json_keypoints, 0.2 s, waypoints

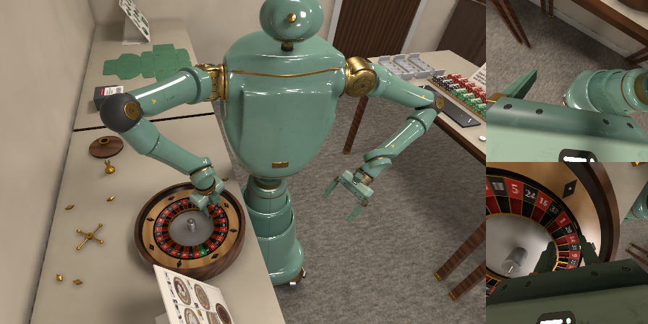R 233 -249 896, -10 12 -99, -64 75 15, 45. L 267 194 894, 27 -58 -77, -90 -43 0, 110. Base. Camera 913 -245 1754, -72 11 -68, 12 99 3
{"right": {"points": [244.6, -263.5, 1014.6, 253.5, -273.3, 891.0, 212.3, -224.7, 901.0]}, "left": {"points": [234.8, 264.1, 985.8, 208.4, 166.7, 893.9, 326.0, 222.2, 893.3]}, "base": [0.0, 0.0, 0.000]}

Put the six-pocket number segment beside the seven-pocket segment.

{"right": {"points": [244.7, -263.6, 1014.4, 250.4, -269.5, 891.6, 215.5, -228.5, 900.1]}, "left": {"points": [234.9, 264.0, 985.8, 208.5, 166.7, 893.9, 326.0, 222.2, 893.3]}}
